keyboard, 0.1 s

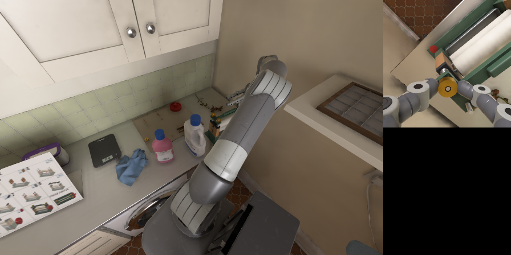R 350 638 726, -10 99 2, -97 -10 20, 24, tips 0 -24 176, 30 121 160, 0 23 178, -30 125 157. Base. Head -49 49. Camera 861, 0 76 65, 100 0 0

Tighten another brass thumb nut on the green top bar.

> s1 e5 x15 thumb 0 -1 -1
